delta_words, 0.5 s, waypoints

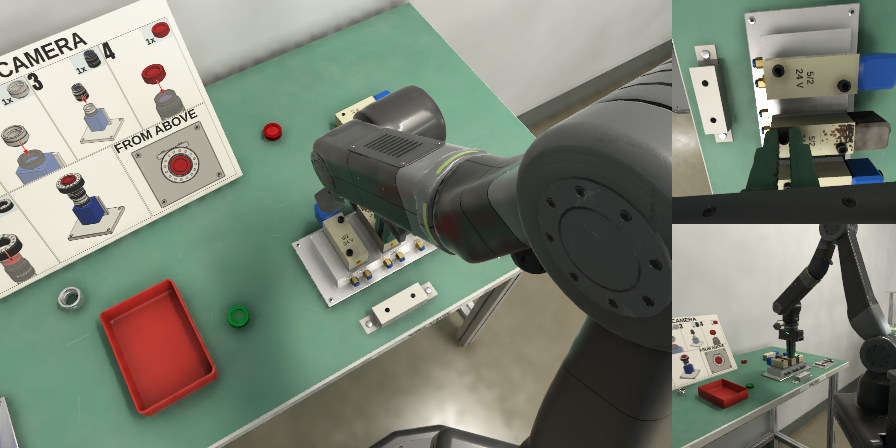R 66 686 360, 0 100 0, -51 1 86, 9. Base. Camera 1594, -1 88 47, 100 1 0

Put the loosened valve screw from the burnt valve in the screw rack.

R up 8 near 2 ccw 56 close 9 B500500500
